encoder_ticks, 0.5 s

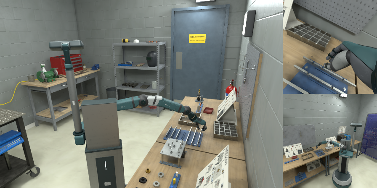R joints 99 71 41 27 31, -31 -810 94, 28 -19 -94, -54 -84 0, 13, tips 15 33 125, 21 61 125, 4 61 125. Torso joints 639. Base. Camera -1355 -99 900, 94 -15 -32, -17 -99 -3
3170,2851,2515,2355,2400,13,15,33,125,21,61,125,4,61,125,639,0,0,2048

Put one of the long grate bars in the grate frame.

3178,2846,2549,2325,2398,13,15,33,125,21,61,125,4,62,125,639,0,0,2050
